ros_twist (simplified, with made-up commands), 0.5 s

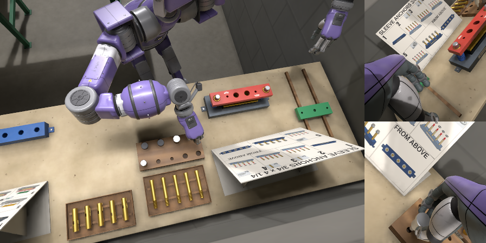R 517 -150 93, 0 0 -100, 100 -9 0, 22, tips 15 28 124, 24 66 126, 6 65 125, -10 41 57. L 505 439 208, 0 0 -100, -71 71 0, 50, tips 15 -14 124, 24 -79 125, 6 -79 125, -10 -40 66. Base. Camera 657 -340 920, -23 21 -95, 56 82 4

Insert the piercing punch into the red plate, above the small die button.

right_twist: {linear: {x: -0.001, y: 0.051, z: 0.145}, angular: {x: 0.00, y: 0.00, z: 0.06}}
right_gripper: {position: 0.007}
right_thumb: {thumb_x: 0.000, thumb_y: 0.002, thumb_z: 0.000}
right_index: {index_x: 0.000, index_y: -0.003, index_z: -0.001}
right_middle: {middle_x: 0.000, middle_y: 0.000, middle_z: 0.000}
right_ring: {ring_x: 0.000, ring_y: 0.001, ring_z: -0.002}
left_twist: {linear: {x: 0.000, y: 0.000, z: 0.000}, angular: {x: 0.00, y: 0.00, z: 0.00}}
left_gripper: {position: 0.050}
left_thumb: {thumb_x: 0.000, thumb_y: 0.000, thumb_z: 0.000}
left_index: {index_x: 0.000, index_y: 0.000, index_z: 0.000}
left_middle: {middle_x: 0.000, middle_y: 0.000, middle_z: 0.000}
left_ring: {ring_x: 0.000, ring_y: 0.000, ring_z: 0.000}
cmd_vel: {linear: {x: 0.000, y: 0.000}, angular: {z: 0.000}}
